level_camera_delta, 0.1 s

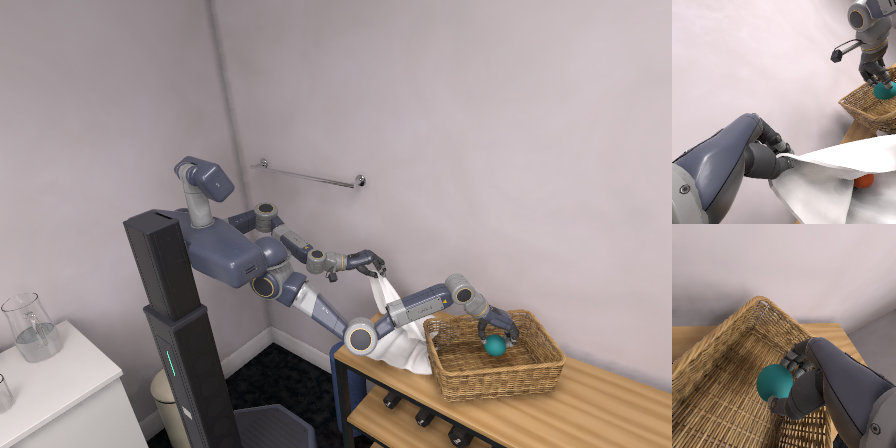R 403 869 966, 3 100 0, 100 -3 4, 50, tips 15 15 125, 20 80 125, 4 81 125, -12 75 122, -28 77 109. L 95 789 1240, 67 74 8, -74 67 -8, 0, tips 15 -38 125, 21 -50 126, 5 -51 126, -12 -47 122, -28 -49 110. Camera 999, -4 42 91, 100 8 0

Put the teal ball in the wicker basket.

R506539502500501500485t501509499i500491499m500499500r500500500l500500500 L500500500t504466483i498520491m501509494r500500500l500499500
